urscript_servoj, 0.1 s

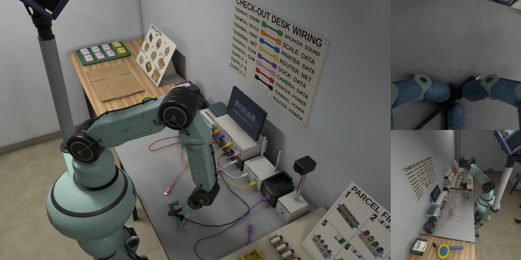R joints 41 51 116 13 40 -120, 230 -182 5, -30 40 -87, 44 86 25, 16, tips 0 -15 132, 14 8 132, -13 8 132. Torso joints 322. Base. Camera -78 -919 1112, 36 68 -63, 88 -47 0
servoj([0.7235, 0.8968, 2.0303, 0.2256, 0.6947, -2.1010])
rq_move(227)
set_thumb([0.000, -0.015, 0.132])
set_index([0.014, 0.008, 0.132])
set_middle([-0.013, 0.008, 0.132])
set_torso([0.322])
set_base([0.000, 0.000, 0.0000])

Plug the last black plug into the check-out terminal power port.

servoj([0.7239, 0.9055, 2.0243, 0.2285, 0.6943, -2.1053])
rq_move(241)
set_thumb([0.000, -0.012, 0.132])
set_index([0.010, 0.006, 0.132])
set_middle([-0.010, 0.005, 0.132])
set_base([0.000, 0.000, 0.0001])
